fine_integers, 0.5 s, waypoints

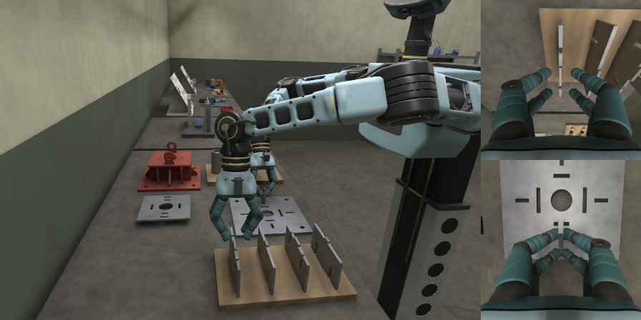R 439 -75 41, -1 44 -90, 100 0 -1, 0, tips 19 -7 129, 19 8 130, -19 8 130, -19 -8 130. L 577 262 125, 0 21 -98, -100 0 0, 28, tips 19 22 131, 19 -22 131, -19 -22 131, -19 22 131. Base. Camera 659 820 498, -14 -93 -35, -99 14 3
43928,-7545,4103,-19731,-19639,-4424,0,1865,-735,12903,1857,821,12990,-1857,791,12983,-1857,-759,13014,57695,26172,12504,-21060,21148,2191,2762,1857,2218,13125,1857,-2164,13119,-1857,-2167,13119,-1857,2162,13120,0,0,0

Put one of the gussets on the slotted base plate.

43937,-7511,3563,-19730,-19643,-4438,0,1864,814,12147,1857,-1588,11561,-1857,-1522,11541,-1857,1542,11615,57722,26190,12472,-21059,21147,2198,2851,1857,2238,13130,1857,-2252,13152,-1857,-2253,13152,-1857,2248,13152,8,19,-1
